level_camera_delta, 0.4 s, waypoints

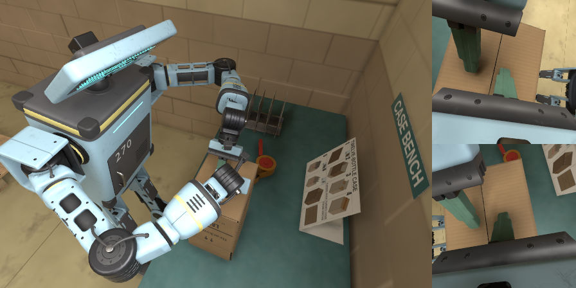R 90 711 504, 19 82 55, 94 0 -34, 0. L 36 711 533, -20 82 -54, -94 -1 34, 0. Base. Camera 1070, 3 72 70, 100 -4 0

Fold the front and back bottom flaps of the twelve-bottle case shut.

R497444501499500501540 L504438509501500500540 B500500500
